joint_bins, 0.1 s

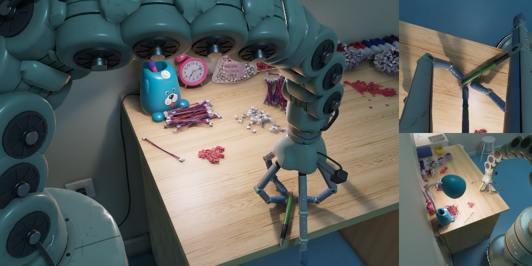R joints 54 15 29 18 -45 18 -124, 87 -496 -13, 3 -3 -100, 63 77 0, 22, tips 0 -17 165, 138 -45 166, 10 14 165, -10 14 165, -137 -44 167. Torso joints 26. Camera -365 -125 634, 72 -27 -63, -36 -93 0

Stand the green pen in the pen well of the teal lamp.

129 128 128 128 127 128 129 31 128 128 128 128 128 128 128 128 128 128 128 128 128 128 128 128
